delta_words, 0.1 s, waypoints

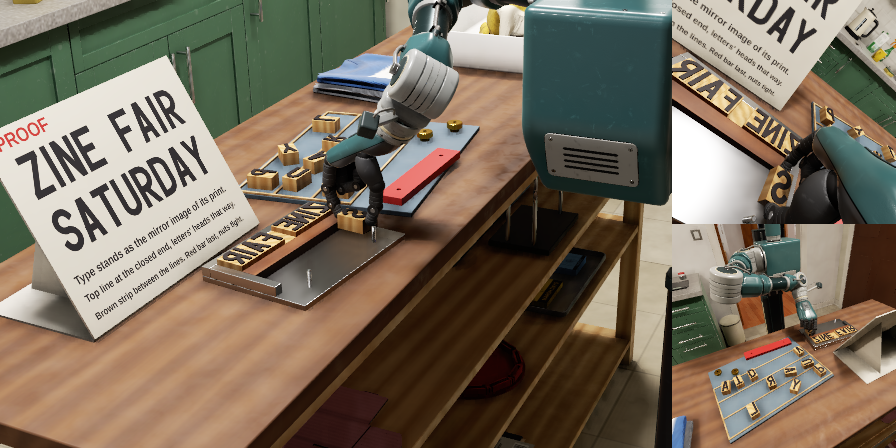R -4 627 1412, 0 100 0, -82 0 57, 23, tips 15 20 124, 15 73 125, 6 45 62, -10 43 56, -22 42 51. Base. Camera 664, -2 41 91, 100 5 0

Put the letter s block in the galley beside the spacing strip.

R right 0 ccw 1 open 2t500499500i500501500m500500500r500500500l500500500 B500500500
